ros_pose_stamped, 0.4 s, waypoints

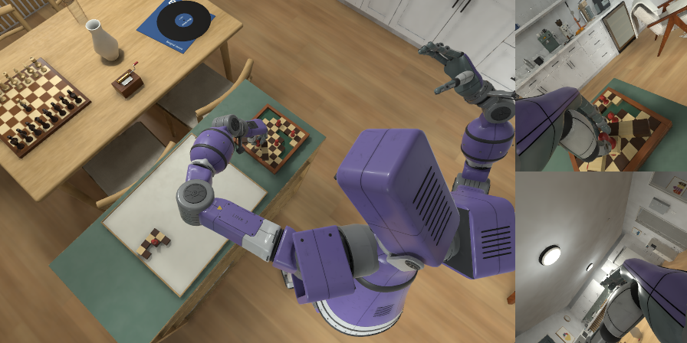R 414 -200 546, 0 99 16, 97 -4 24, 96, tips 15 -12 123, 21 106 124, 4 106 125, -13 107 122. L 491 229 126, 0 -3 -100, -37 93 -3, 8, tips 15 -35 124, 24 -58 126, 6 -57 125, -10 -38 58. Base. Camera 5 338 1134, 34 -8 -94, -18 -98 2
right_pose: {position: {x: 0.4138, y: -0.1995, z: 0.5459}, orientation: {x: -0.399, y: -0.509, z: -0.602, w: 0.468}}
right_gripper: {position: 0.0960}
right_thumb: {thumb_x: 0.0150, thumb_y: -0.0120, thumb_z: 0.1231}
right_index: {index_x: 0.0211, index_y: 0.1056, index_z: 0.1242}
right_middle: {middle_x: 0.0040, middle_y: 0.1062, middle_z: 0.1253}
right_ring: {ring_x: -0.0125, ring_y: 0.1067, ring_z: 0.1216}
left_pose: {position: {x: 0.4907, y: 0.2290, z: 0.1261}, orientation: {x: 0.187, y: -0.982, z: 0.017, w: 0.004}}
left_gripper: {position: 0.0079}
left_thumb: {thumb_x: 0.0149, thumb_y: -0.0348, thumb_z: 0.1242}
left_index: {index_x: 0.0243, index_y: -0.0582, index_z: 0.1259}
left_middle: {middle_x: 0.0061, middle_y: -0.0573, middle_z: 0.1251}
left_ring: {ring_x: -0.0098, ring_y: -0.0380, ring_z: 0.0581}
base: {forward: 0.0000, left: 0.0000, turn_left: 0.000}

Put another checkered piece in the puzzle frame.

right_pose: {position: {x: 0.4139, y: -0.1996, z: 0.5457}, orientation: {x: -0.399, y: -0.509, z: -0.602, w: 0.468}}
left_pose: {position: {x: 0.5041, y: 0.1574, z: 0.1251}, orientation: {x: -0.041, y: -0.999, z: 0.017, w: 0.011}}
left_gripper: {position: 0.0000}
left_thumb: {thumb_x: 0.0160, thumb_y: -0.0437, thumb_z: 0.1218}
left_index: {index_x: 0.0231, index_y: -0.0538, index_z: 0.1234}
left_middle: {middle_x: 0.0058, middle_y: -0.0536, middle_z: 0.1237}
